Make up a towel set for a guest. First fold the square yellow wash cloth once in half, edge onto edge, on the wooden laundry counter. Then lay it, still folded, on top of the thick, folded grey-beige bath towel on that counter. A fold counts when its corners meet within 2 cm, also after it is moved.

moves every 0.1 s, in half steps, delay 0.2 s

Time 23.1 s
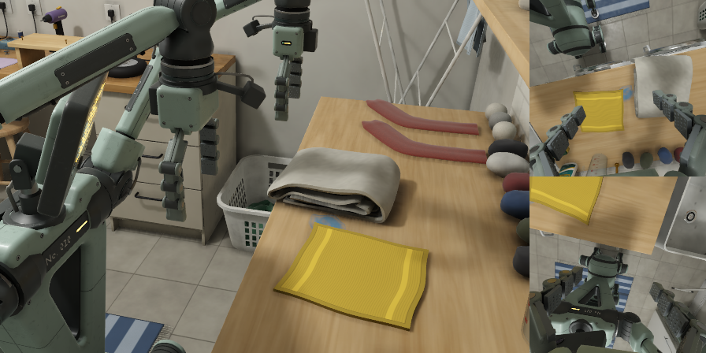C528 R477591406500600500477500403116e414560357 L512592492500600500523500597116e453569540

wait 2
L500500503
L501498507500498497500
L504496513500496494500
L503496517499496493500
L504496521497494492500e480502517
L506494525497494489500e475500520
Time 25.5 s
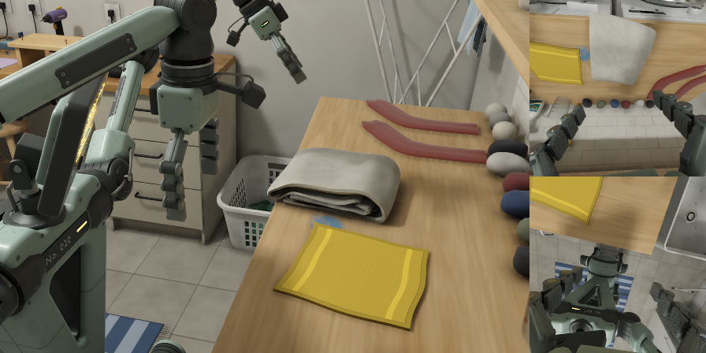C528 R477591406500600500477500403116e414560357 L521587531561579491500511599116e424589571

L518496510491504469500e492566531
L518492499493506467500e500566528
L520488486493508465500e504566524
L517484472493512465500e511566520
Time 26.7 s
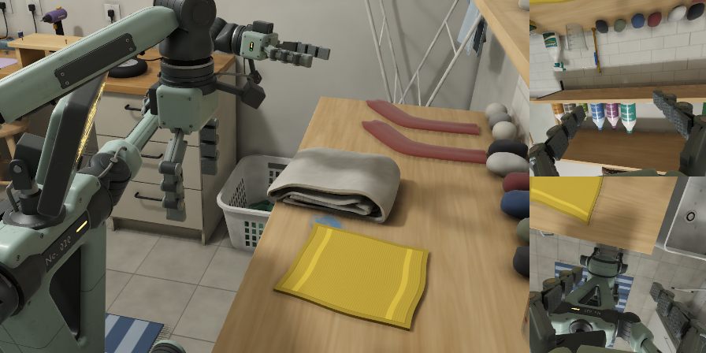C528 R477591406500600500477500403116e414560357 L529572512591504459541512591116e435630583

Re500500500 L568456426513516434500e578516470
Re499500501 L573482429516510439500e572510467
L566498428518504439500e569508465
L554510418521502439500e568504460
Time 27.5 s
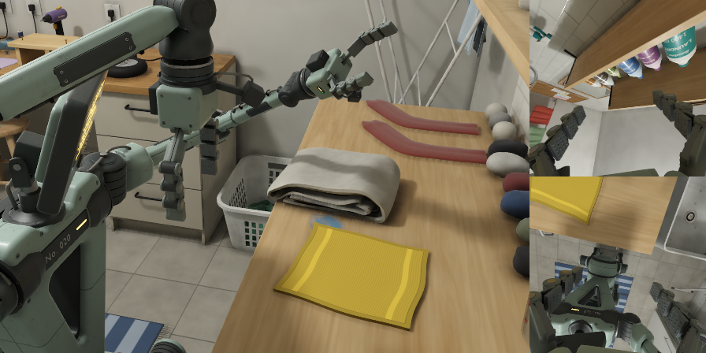C528 R477591406500600500477500403116e413560357 L552561475553447434539446574116e468636568

L453538366537504412500e559468435
Re503500497 L441548367540506409500e554462435
L433562377541510408500e547456434
L435574390541512414500e538452436
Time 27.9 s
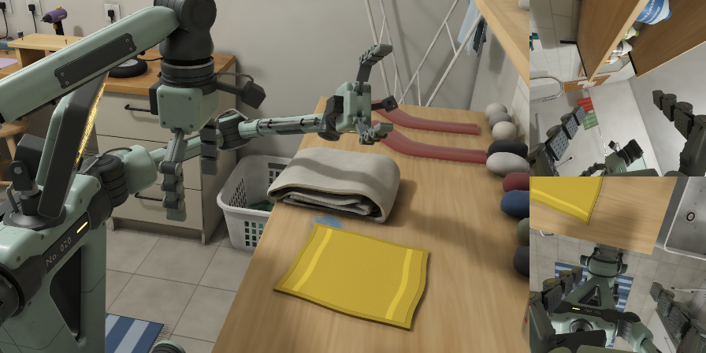C528 R477591406500600500477500403116e413561358 L547568447515444419494417556116e483632555

L443588404542514418500e531452438
L452596421542518421500e525448438
L463604441545520426500
L477606458547520431500
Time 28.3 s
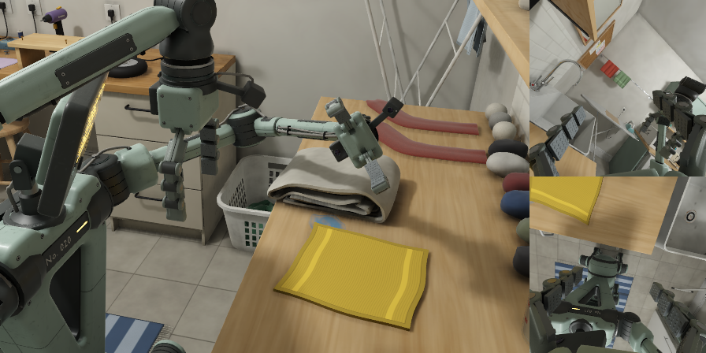C528 R477591406500600500477500403116e414560357 L533584422478475406442426533116e492622541

L490604473548522435500
L501598490548522441500
L513590507548522446500e499448448
L521580521548520449500
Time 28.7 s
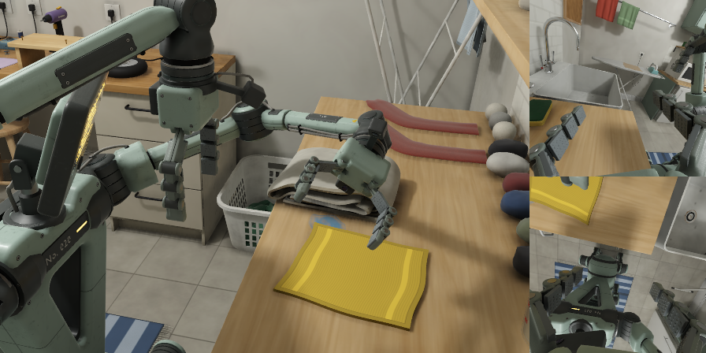C528 R477591406500600500477500403116e414560357 L527605412463519409415453525116e495612528

L527566533548520455500
L531552540548518460500
L534538545545514463500
L534524548544512467500
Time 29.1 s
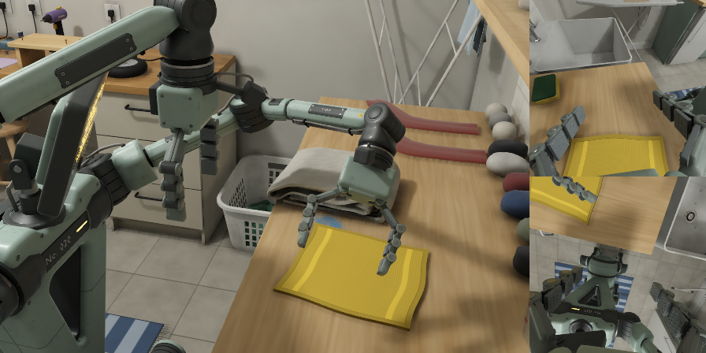C528 R477591406500600500477500403116e414560357 L531626415467568434406483529116e495602517

L534514551541510473500
L531504548538510476500
L528498545535508479500
L524492541531504483500
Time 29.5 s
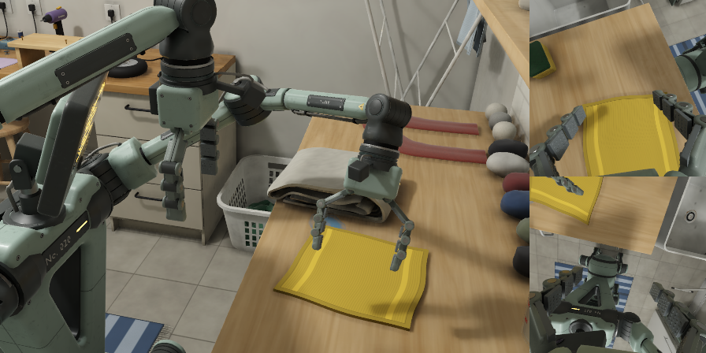C528 R477591406500600500477500403116e414560357 L538632425480590460406495535116e492594508

L520488537525502486500
L516488533523502489500
L513488527520502492500
L510488518516502493500
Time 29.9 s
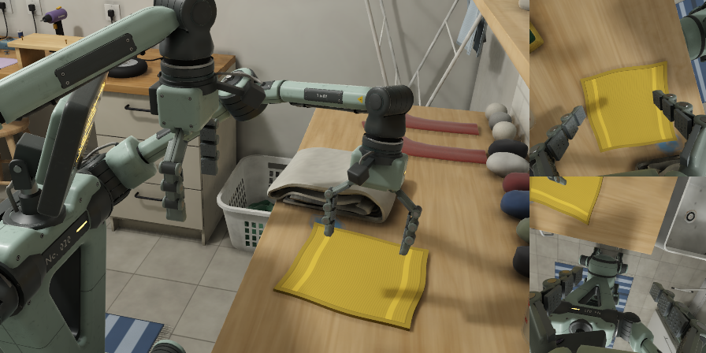C528 R477591406500600500477500403116e414560357 L545630436494599487408499539116e490589503

L507492513510500496500
L504496510506500497500
hold
hold
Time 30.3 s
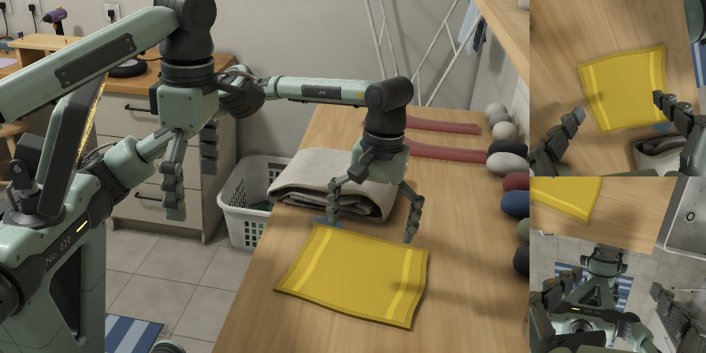C528 R477591406500600500477500403116e414560357 L547628441499600499408500540116e489587499

hold
L527528487500500500460
L552554476500500500460
L551554475500500500460
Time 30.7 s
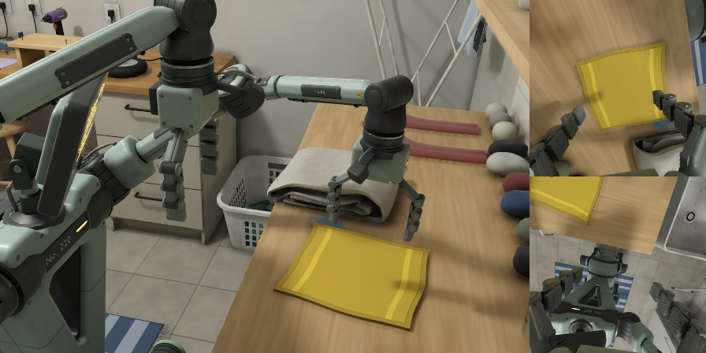C528 R477591406500600500477500403116e414560357 L548628441500600500408500540116e488587499

L535534484
L516514493
L504506499500500497460
L500502500500500497463
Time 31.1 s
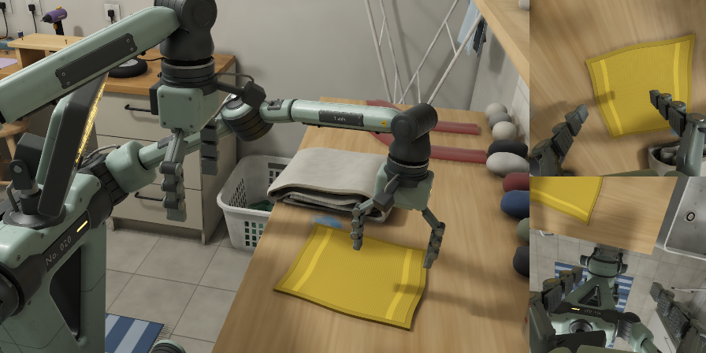C528 R477591406500600500477500403116e414560357 L557638437499600500408500540103e493595490

hold
hold
hold
hold
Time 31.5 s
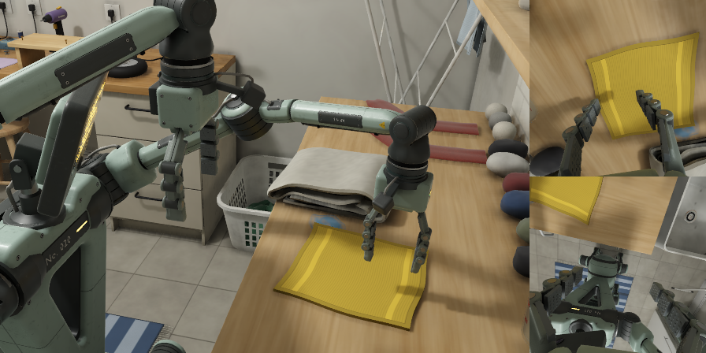C528 R477591406500600500477500403116e414560357 L557638437501600500408501540063e493595490

L504502501
L517520508500498503500
L531540517
L537548520
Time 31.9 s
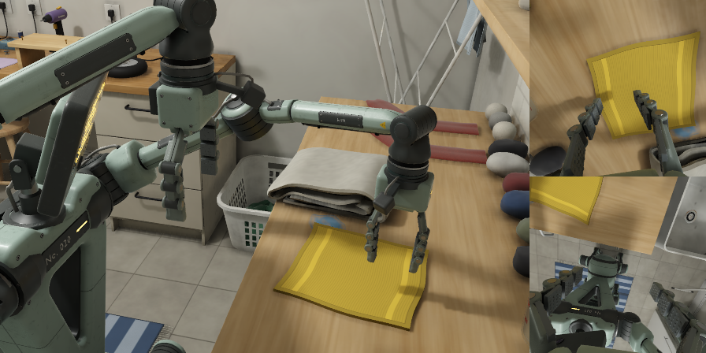C528 R477591406500600500477500403116e414560357 L558639437501600500408501540060e493595490

L535542518
L524536513
L513530507
L504520504
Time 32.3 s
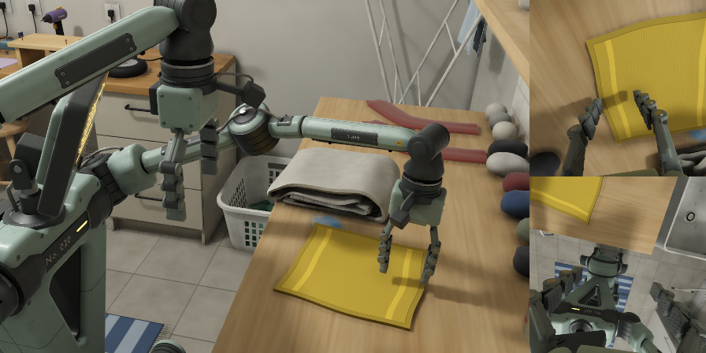C528 R477591406500600500477500403116e414560357 L566648441499600500408499539060e496601488

L500514500
L499512499
L500512500500500500490
L500512500
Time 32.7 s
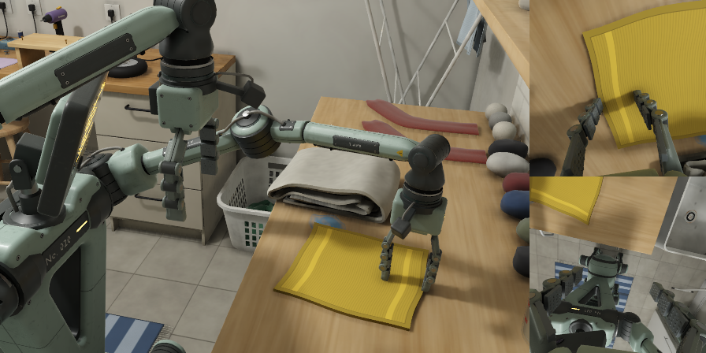C528 R477591406500600500477500403116e414560357 L566653442500600500408500539060e497604489

L499512501500500503490
L497512500
L497512500
L497514500500500500490
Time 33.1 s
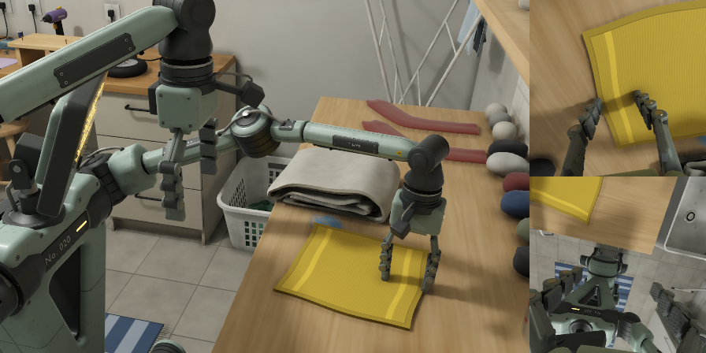C528 R477591406500600500477500403116e414560357 L566653442500600500408500539060e497604490

L497514503500500500490
L497514503501500501490
L499512501501500501490
L499514501500500503490
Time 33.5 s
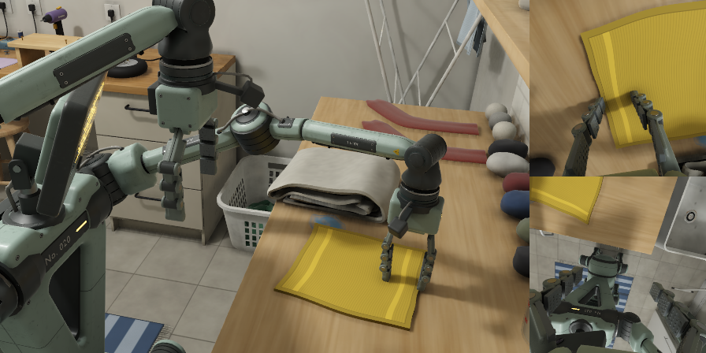C528 R477591406500600500477500403116e414560357 L566653442500600500408500539051e497603491

L499514501500500503490
L496514501501500501490
L496514501501500501490
L499514501500500503490
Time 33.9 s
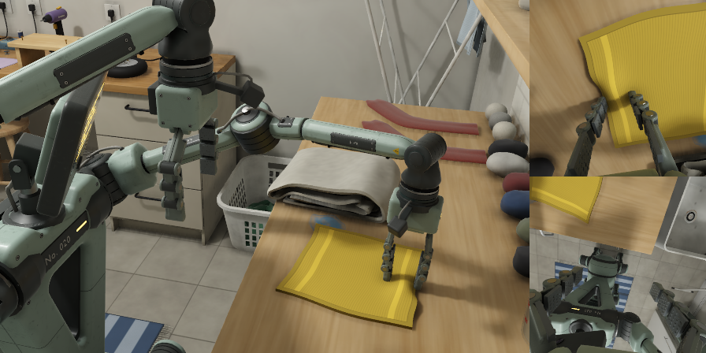C528 R477591406500600500477500403116e414560357 L565652442500600500408500539040e497603492

L500514500500500503490
L500512500501500501490
L500512500501502501490
L500512500500502503490
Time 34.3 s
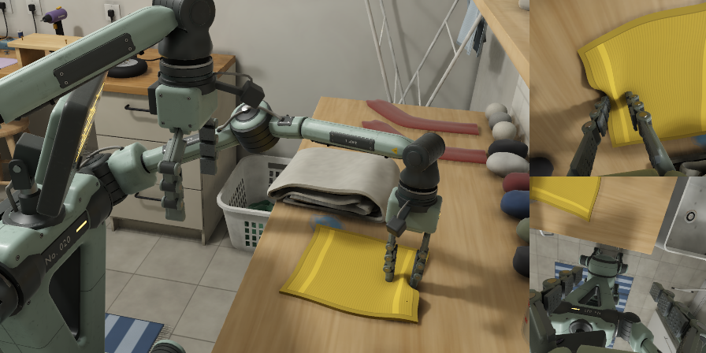C528 R477591406500600500477500403116e414560357 L565652442500600500408500539026e497602493

L500512500500500503490
L500512500500500500492
L501510499500500500494
hold
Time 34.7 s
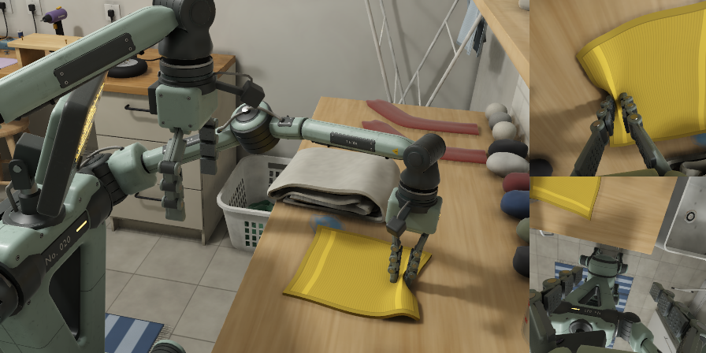C528 R477591406500600500477500403116e414560357 L565653442499600500408499539010e497603492

hold
hold
hold
L501510499500500500490
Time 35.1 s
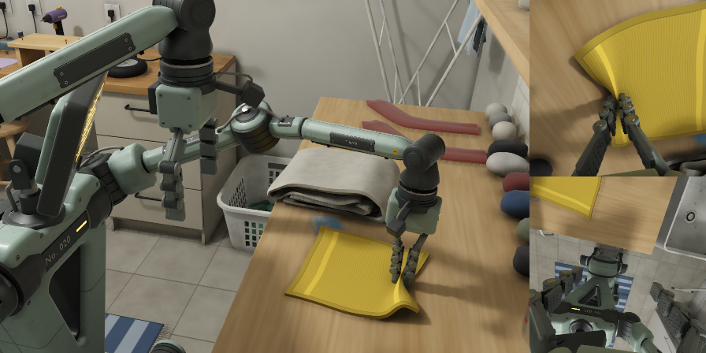C528 R477591406500600500477500403116e414560357 L565653442500600500408500539006e497603492

L501502499
L496488499503500492500
L486470497506500477500
L476458501504500467500
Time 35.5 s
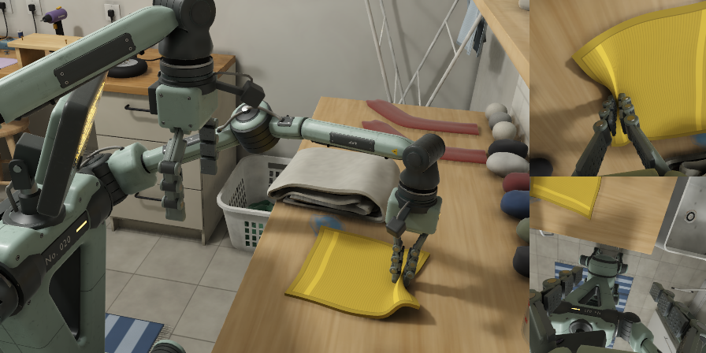C528 R477591406500600500477500403116e414560357 L565652442501600500408500539005e497602492

L472460509497500466500
L469470514490500467500
L465478516486500469500
L459484516484500467500
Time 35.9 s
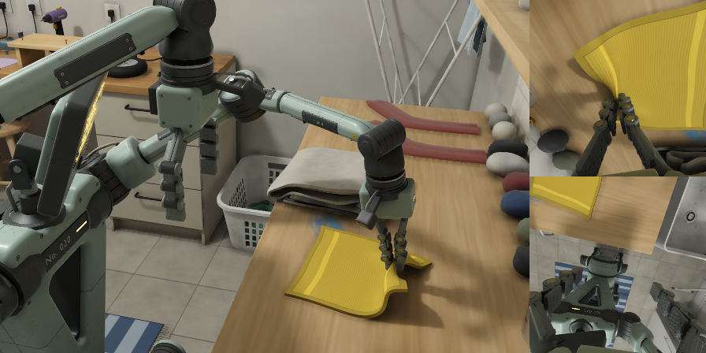C528 R477591406500600500477500403116e414560357 L560645443522598502410519539005e491591506

L458490517484500467500
L456496518484500467500e453486578
L456502518487500467500
L455508517487500467500
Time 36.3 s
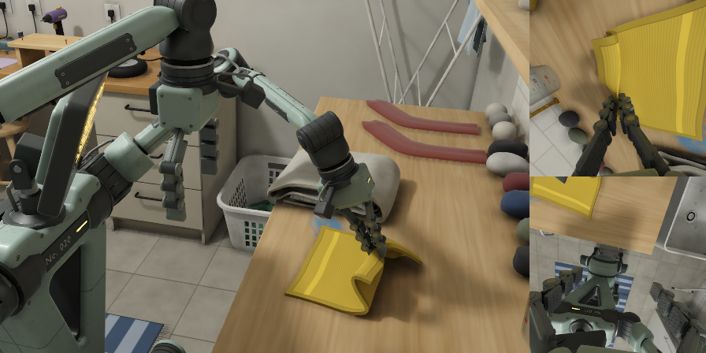C528 R477591406500600500477500403116e414560357 L551641447549587490420549534005e482586526

L456514518486502469500
L456518518487502473500
L456522518490500479500
L458526517493500482500e497534537
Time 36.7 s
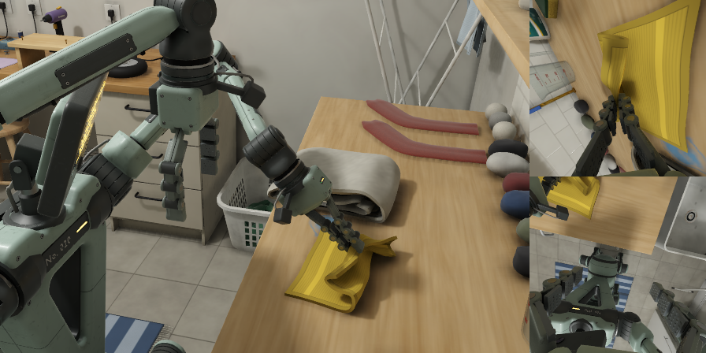C528 R477591406500600500477500403116e414560357 L541643451569570481435571528005e473586541

L462526516494500486500e503538534
L469522514496500490500
L476516510497500494530
L487502504499500496500
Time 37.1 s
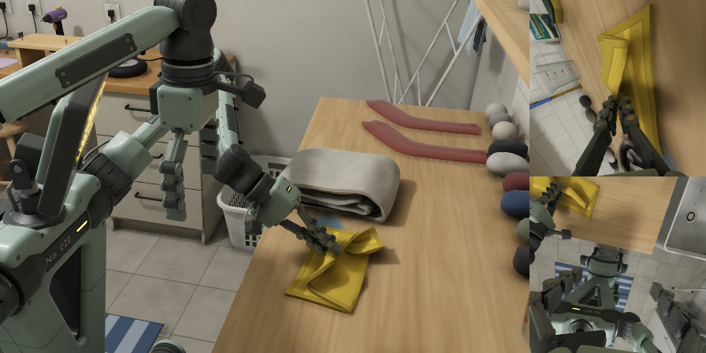C528 R477591406500600500477500403116e414560357 L532648455577559478445580524005e471592550

L500490500500498497540
L507482499500498500540
L508480497500500500540
L501480499500500503540
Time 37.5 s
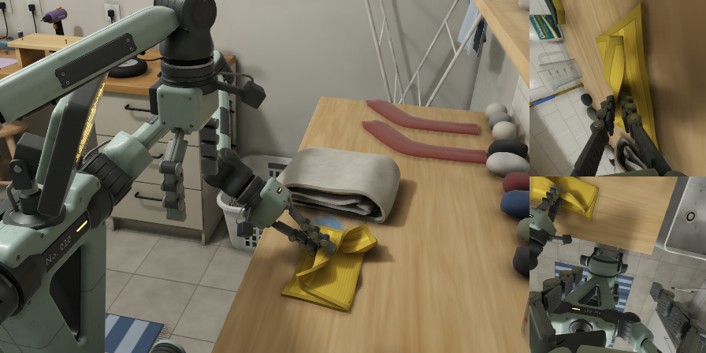C528 R477591406500600500477500403116e414560357 L530649456579557477448582523011e470594552

L493482504503500506540
L486486508507500513535
L480488508508500520500
L482486507510500524500e487476493
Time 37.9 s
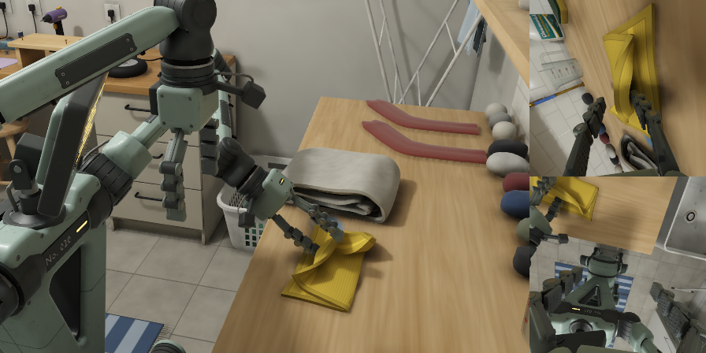C528 R477591406500600500477500403116e414560357 L529644456577560478445580524053e469593552

L489484506511500525500e492474486
L494488503510500521500
L497492500507500516500
L499494501504500510500
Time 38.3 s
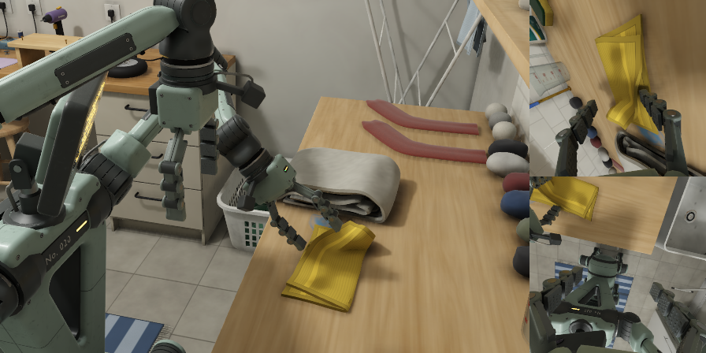C528 R477591406500600500477500403116e414560357 L526641458566573483433568529080e466588551

hold
L500500500
hold
hold
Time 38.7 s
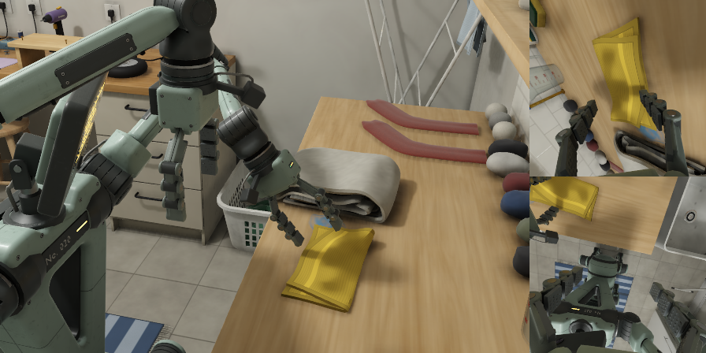C528 R477591406500600500477500403116e414560357 L526640458560579485427561531080e467587549

L508494511494478511475
L517488520489454523500
L520486523487446527500e508478466
L518488524487446527500e507480467
L520492525489446525500
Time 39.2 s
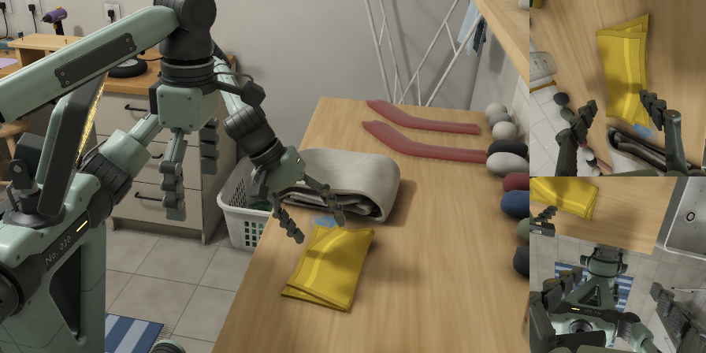C528 R477591406500600500477500403116e414560357 L527638460555583492418556515080e468585546

L521498524489448525500
L523504525489448525500
L523510528489446525500
L524512527487448524500
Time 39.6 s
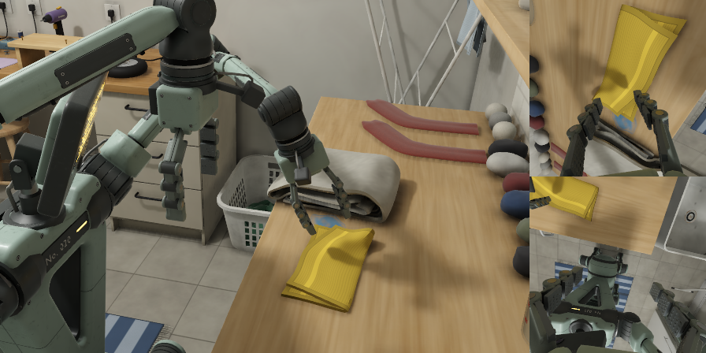C528 R477591406500600500477500403116e414560357 L531637465540592502410539480061e471582540

L524514527487448524500e518506484
L523514525489448525500e517506483
L521510524489452523500
L517508520492464517500
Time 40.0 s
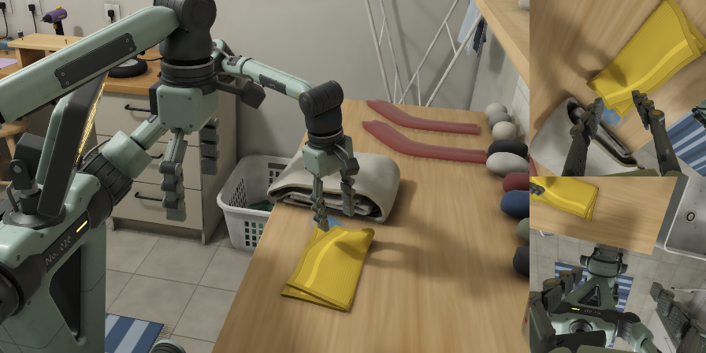C528 R477591406500600500477500403116e414560357 L537639472516599504424515437055e475584536

L510506513494476511500
L504502504497488506500
hold
hold
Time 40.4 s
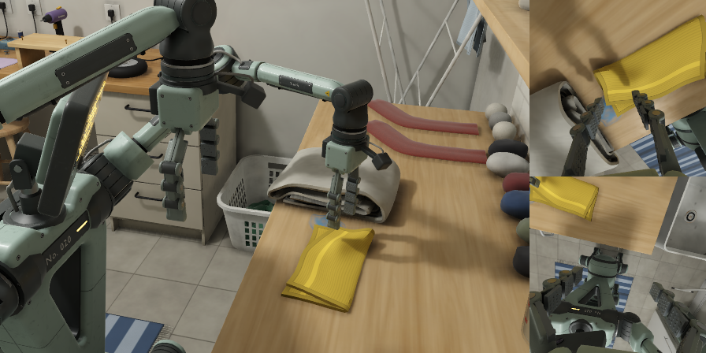C528 R477591406500600500477500403116e414560357 L541641476501600500444500417055e478586534

L500500500
L501504501
L501518504
L500534506
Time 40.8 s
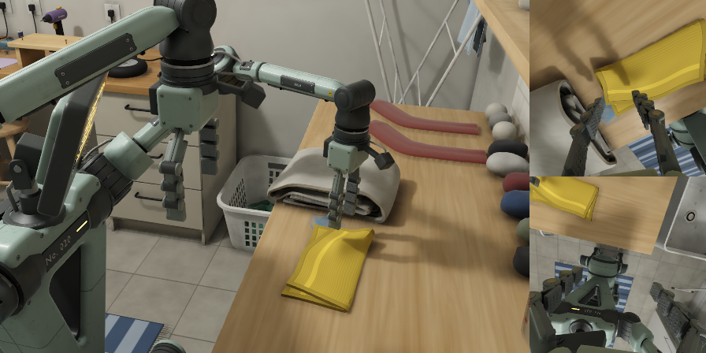C528 R477591406500600500477500403116e414560357 L541641476500600500445500416055e479587534

L500538506501500499500e511528517
L501536504
L500526503
L500516500500500500491
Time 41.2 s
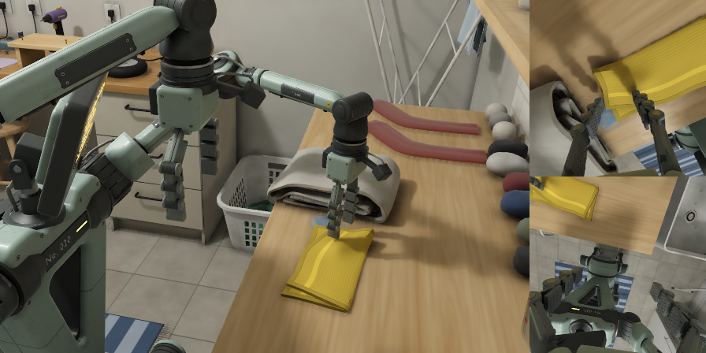C528 R477591406500600500477500403116e414560357 L541648477501600500445501416055e480590536

L497508497
L496506496500500500490
L496502493
L494500492500500500490
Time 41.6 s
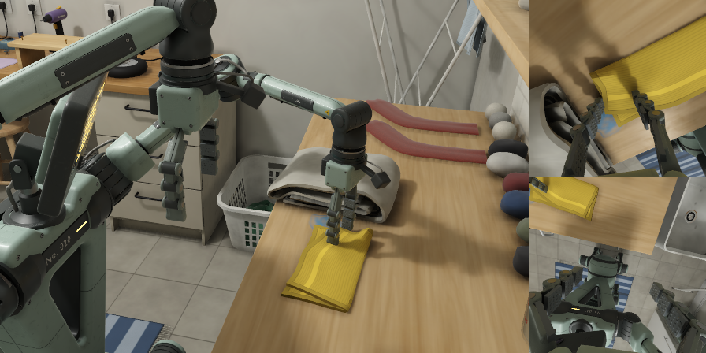C528 R477591406500600500477500403116e414560357 L541651477501600500445501416055e481592537

L494502492500500500490
L494502492500500500490
L494502492500500500490
L496504490500500500490
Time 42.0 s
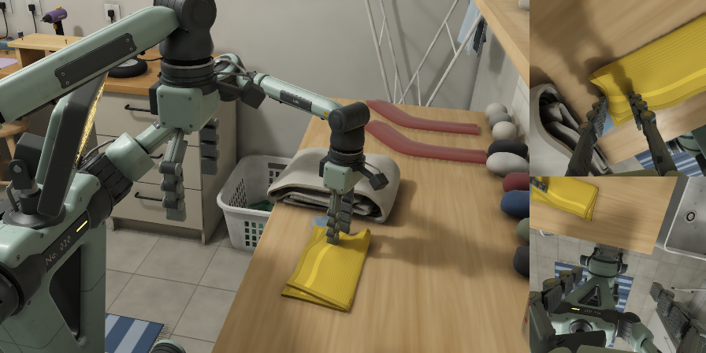C528 R477591406500600500477500403116e414560357 L540651475501600500445500416035e481592537

L496504490501502501490
L494506492501502501490
L496508493500500500490
L496508496500500500491
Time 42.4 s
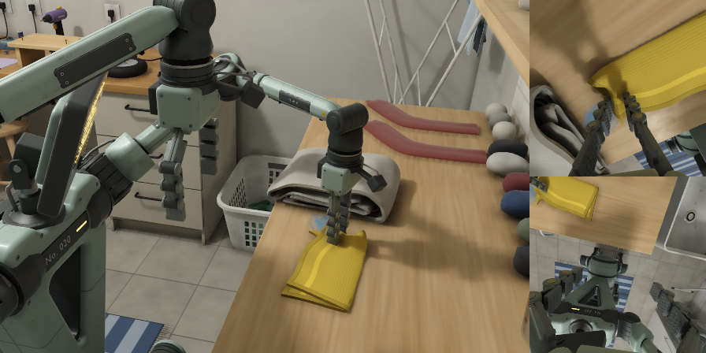C528 R477591406500600500477500403116e414560357 L538651473501600500445501417019e481591536

L499508499500500500493
L501508499501500501494
L501506501501500501495
L501506501500500500495
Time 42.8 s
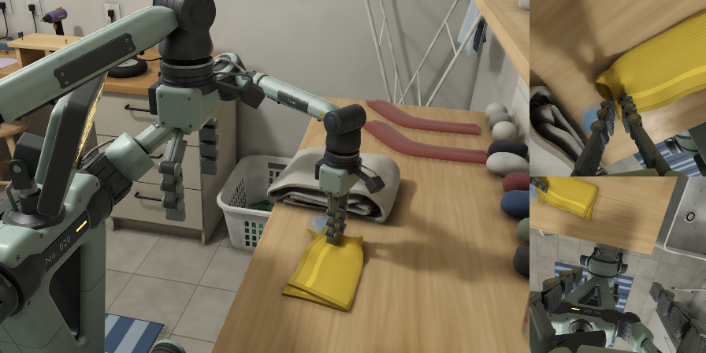C528 R477591406500600500477500403116e414560357 L538651472501600500445501417010e481591536

hold
hold
hold
hold
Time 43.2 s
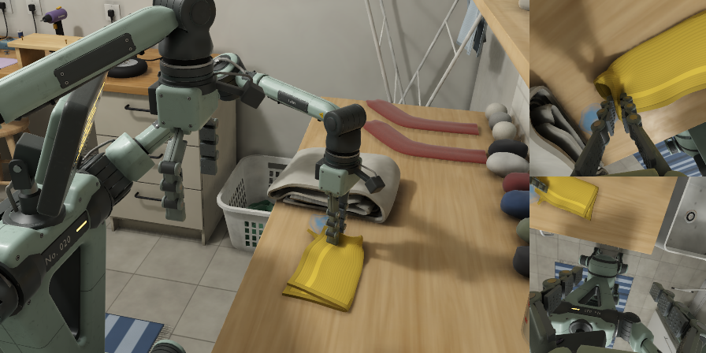C528 R477591406500600500477500403116e414560357 L538651472501600500445501417010e481591536

hold
L499490501500498503500
L494474503
L493474501
L496480501
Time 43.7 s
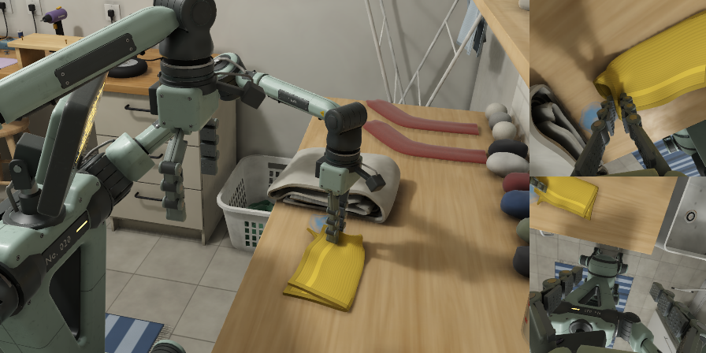C528 R477591406500600500477500403116e414560357 L537650472500600500445500416009e481591536

hold
L500498500
L499500499499500501500
hold
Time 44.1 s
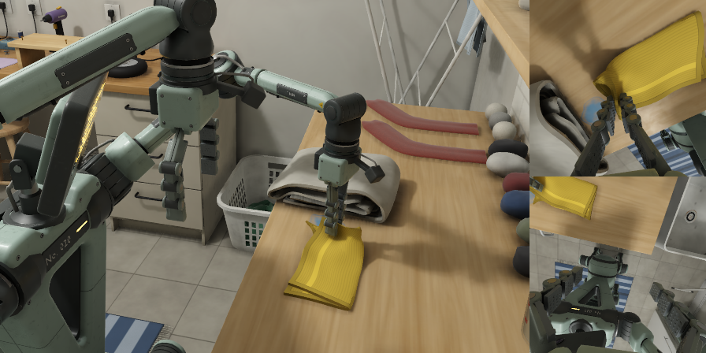C528 R477591406500600500477500403116e414560357 L537646472500600500445500416009e480590536

hold
L500504500
L500512500499502501510
L500512500500502500508
hold
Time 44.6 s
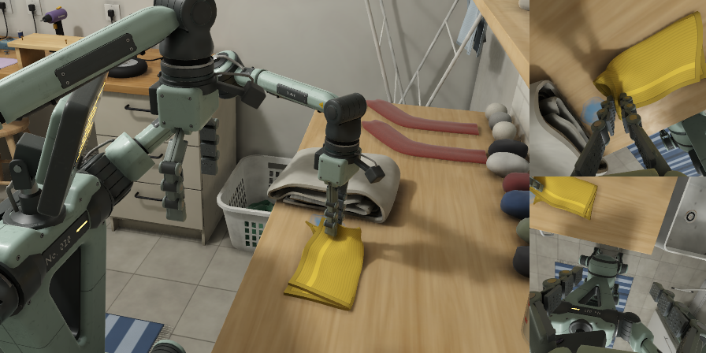C528 R477591406500600500477500403116e414560357 L536646472500600500446500416009e480590536

L500500500
hold
hold
L500500500500500500497
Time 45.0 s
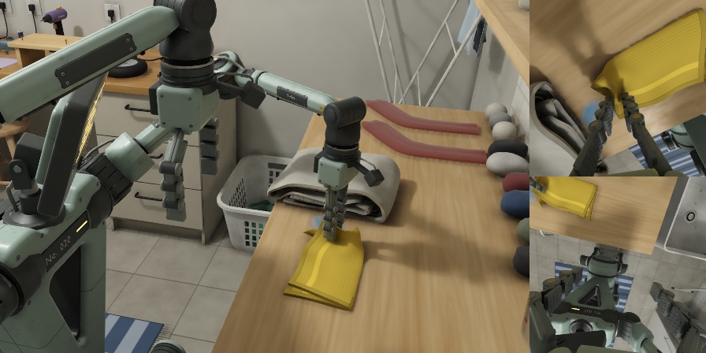C528 R477591406500600500477500403116e414560357 L536647472500600500445500417019e480590536

hold
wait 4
L500498500500500500492
L500496500500500500492
L500496500500500500492
